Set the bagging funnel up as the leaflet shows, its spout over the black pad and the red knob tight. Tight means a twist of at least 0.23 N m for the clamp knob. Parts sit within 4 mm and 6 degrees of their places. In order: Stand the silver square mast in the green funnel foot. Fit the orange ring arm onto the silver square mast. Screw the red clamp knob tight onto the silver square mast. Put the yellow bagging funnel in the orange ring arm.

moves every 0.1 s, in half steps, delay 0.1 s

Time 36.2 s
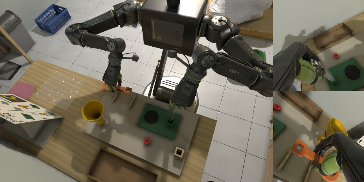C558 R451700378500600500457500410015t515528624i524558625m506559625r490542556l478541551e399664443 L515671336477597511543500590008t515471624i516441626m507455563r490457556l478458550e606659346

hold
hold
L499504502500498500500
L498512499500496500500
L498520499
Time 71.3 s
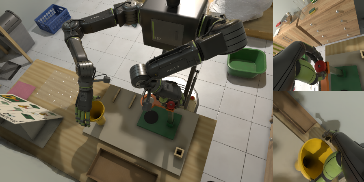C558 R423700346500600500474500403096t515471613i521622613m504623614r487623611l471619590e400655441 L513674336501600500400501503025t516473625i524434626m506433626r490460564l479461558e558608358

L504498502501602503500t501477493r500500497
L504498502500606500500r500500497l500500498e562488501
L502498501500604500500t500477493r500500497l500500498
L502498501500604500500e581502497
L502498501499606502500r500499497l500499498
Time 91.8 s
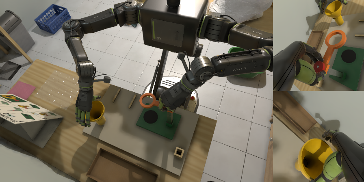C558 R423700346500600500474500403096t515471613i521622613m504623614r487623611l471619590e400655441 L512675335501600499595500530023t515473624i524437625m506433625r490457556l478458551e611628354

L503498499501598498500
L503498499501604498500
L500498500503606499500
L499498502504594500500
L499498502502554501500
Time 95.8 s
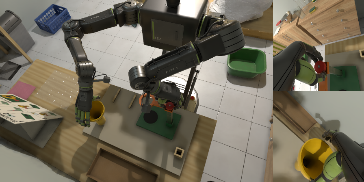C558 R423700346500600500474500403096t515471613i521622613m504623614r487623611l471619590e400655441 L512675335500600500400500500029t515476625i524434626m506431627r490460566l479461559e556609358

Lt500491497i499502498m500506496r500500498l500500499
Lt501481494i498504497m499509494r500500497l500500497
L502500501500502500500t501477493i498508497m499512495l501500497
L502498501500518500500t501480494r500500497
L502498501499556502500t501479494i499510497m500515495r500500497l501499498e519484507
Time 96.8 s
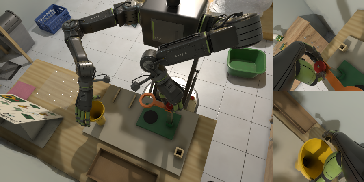C558 R423700346500600500474500403096t515471613i521622613m504623614r487623611l471619590e400655441 L512675335500600500435500576025t516474624i524435625m506434625r490460560l479460554e567604359

L502498501502606501500r500499497l500499498e597518491
L501500503499604502500r500499498
L503500504499604502500
L503500504500604500500e602554491
L504500502500602500500r500499499l500499499
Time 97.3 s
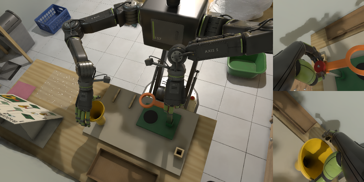C558 R423700346500600500474500403096t515471613i521622613m504623614r487623611l471619590e400655441 L512675335500600500528500596024t515474624i524435625m506434625r490458557l478459551e593611357

L502500501500598500500
L502498501500592500500e555556496
L502498501502590501500
L499498502501588503500e518566480
L500498500499590502500e502584468
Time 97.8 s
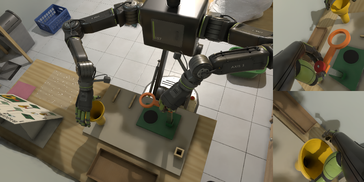C558 R423700346500600500474500403096t515471613i521622613m504623614r487623611l471619590e400655441 L512675335501600500591499540024t515474624i524435625m506433625r490458556l478458551e610625355

L503498499500594500500
L502498501501598498500
L501498503500600500500
L499498502502604501500
L499498502503588499500
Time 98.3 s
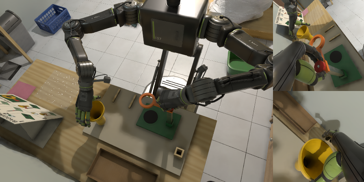C558 R423700346500600500474500403096t515471613i521622613m504623614r487623611l471619590e400655440 L513675335500600499589499455024t515474624i524435625m506433625r490458556l478458551e604640347

L499498502503548499500
hold
hold
L501498503
Lt500489497i499506498m500506498
L499498502500498500500t500499500i500501500m500501500
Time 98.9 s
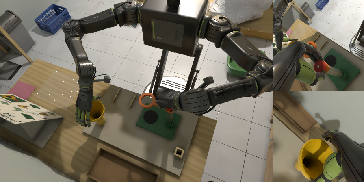C558 R423700346500600500474500403096t515471613i521622613m504623614r487623611l471619590e400655441 L512675335500600500572500430024t516473624i524435625m506433625r490458556l478458551e595643343

L499498502500476500500t500502500i500498500m500498500
L501498503498436499500t500504500i500496500m500496500
L501500503498408499500t500508500i500489500m500490500r500501502l500501501e567482528
L501498503499400502500t500510500i500487500m500489500r500501504l500501503
L501496503501402503500t500507500i499490500m500493500l501502506e550468531
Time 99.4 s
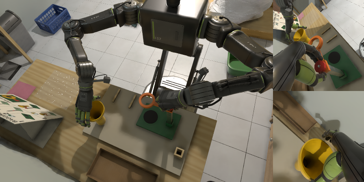C558 R423700346500600500474500403096t515471613i521622613m504623614r487623611l471619590e400655441 L512676335501600500593499464034t516478624i524430625m506429626r490458556l478458551e604641347

L500498504501406503500i499496500r500501506l501501504
L498498504499410502500i499500500l500501502e513458519
L499498502500412500500i500501500r500500504l501502503
L499498502500410500500t499500500r500500502
L499498502500404500500r500500502e458450500
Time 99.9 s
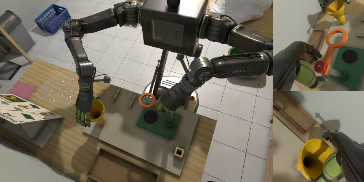C558 R423700346500600500474500403096t515471613i521622613m504623614r487623611l471619590e400654441 L512675335501600500588500547049t516485624i523421625m506422626r490459563l478460556e610631353

L500498500500398500500l500500501
L500496500500394500500r500500501
L502496501500394500500l500499501e403444498
L502498501500394500500e395440507
L501498503499394497500
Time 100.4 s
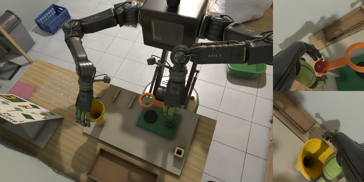C558 R423700346500600500474500403096t515471613i521622613m504623614r487623611l471619590e400654440 L512675335499600500505500600049t515485624i524421625m506422626r490459566l479461559e588614353

L501498503501394498500e395470510
L503500504501394498500e401474517
L504498502501396498500e409474523
L504498502501396498500e415476528
L504498502500394500500
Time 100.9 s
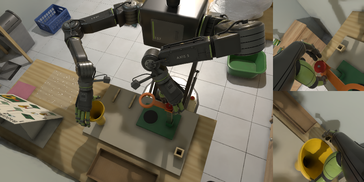C558 R423700346500600500474500403096t515471613i521622613m504623614r487623611l471619590e400655441 L512675335500600500426500568049t515485624i524421625m506422626r490459566l479461559e568608356

L501498503500396500500e444514502
L502500501502422501500
L504498500500464500500
hold
L503498504
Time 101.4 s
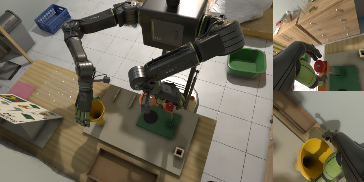C558 R423700346500600500474500403096t515471613i521622613m504623614r487623611l471619590e400655441 L512675335500600500400500500049t515485624i524421625m506422626r490459566l479461559e556609358

Lt500499500i500501500m500502500
Lt500488500i500512500m500512500
Lm500512500
L504498502t500489500i500512500m500513500
L504498502502502501500t500490500i500512500m500500499
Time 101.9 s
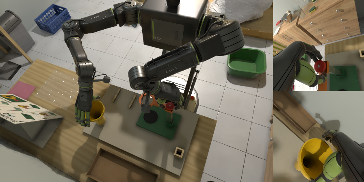C558 R423700346500600500474500403096t515471613i521622613m504623614r487623611l471619590e400655441 L512675335500600500400500500032t515477624i524430625m506430626r490459566l479461559e556609358

Lt501497499i500500499m500504498
L502500501500502500500t501485496i499504498m499509496r500500498l500500498
Lt503475491i498509495m499515494r500500497
Lt502480494i498508498m499513496l501500497
L502498501499528502500r499500497
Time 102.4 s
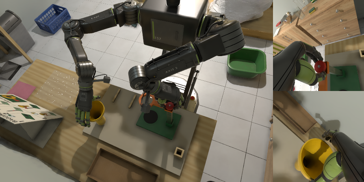C558 R423700346500600500474500403096t515471613i521622613m504623614r487623611l471619590e400655441 L512675335501600500400501502027t515475624i524434625m506430626r491459564l479461558e556609358

L502498501499572502500r499500497l501499498
L504500502499600502500t500481494i499509497m500513495l500500498e547480505
L504498502499606502500m501509497r500500497l500500498
L503498504502606501500t500478492i499511496m500510496l500500498
L502498501500608500500t500475491i499512496m500511496r500499497l500499498e581498497
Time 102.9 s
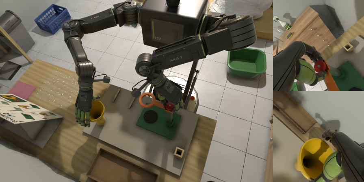C558 R423700346500600500474500403096t515471613i521622613m504623614r487623611l471619590e400655441 L512675335500600500421500561025t516474624i523434625m506434625r490460560l479461555e565605358

L502500501499608502500t501474490i498513496m500512495l500499498
L501498503499608502500t501472490i498515496m500515495r500499498l500499498
L503498504500606500500r500499498e605538490
L504500502500606500500
L503500504500604500500e598556494
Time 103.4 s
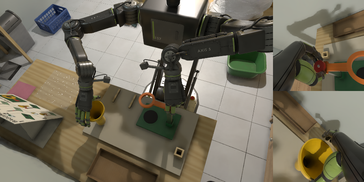C558 R423700346500600500474500403096t515471613i521622613m504623614r487623611l471619590e400655441 L512675335500600500509500600024t515473624i523435625m506433625r490459557l478459552e590610357

L501500503502602501500
L501500503502598501500
L502500501500592500500
L502500501499584502500
L500498500499554502500
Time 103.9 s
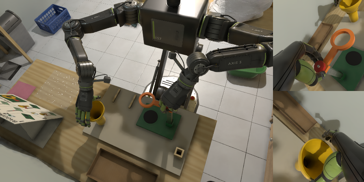C558 R423700346500600500474500403096t515471613i521622613m504623614r487623611l471619590e400655441 L512675335501600500585499553024t515473624i523435625m506434625r490458556l478459551e609625355

hold
L501500503500504500500t501474491i498513496m500513495r500499499l500499499
Lt501473491m500514495
Lt502472490i498514495m500515494
L499498502500502500500
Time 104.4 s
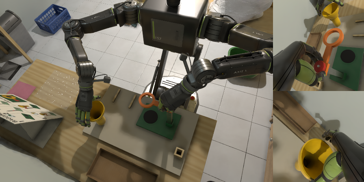C558 R423700346500600500474500403096t515471613i521622613m504623614r487623611l471619590e400655441 L512675335500600500595500532024t514473624i523435625m506433626r490458556l478458551e611629354

L501500503500526500500m499515494
L501500503500554500500
L502500501500568500500
L500500500500568500500
L499498502500546500500
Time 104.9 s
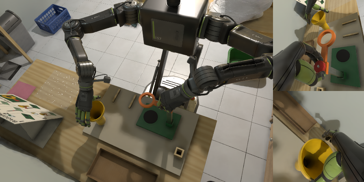C558 R423700346500600500474500403096t515471613i521622613m504623614r487623611l471619590e400654441 L512675335500600500600500500024t514473624i524435625m506433626r490457555l478458550e610634351

hold
hold
hold
L501500503500530500500
L501500503500560500500t499471489m500513494e462508482
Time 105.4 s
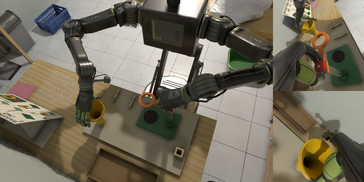C558 R423700346500600500474500403096t515471613i521622613m504623614r487623611l471619590e400654441 L512675335500600500598500480024t516474624i523435625m506434626r490457555l478458550e607636350

L500498500500570500500
L500498500500566500500
L501498503500544500500
Lt496471490
hold
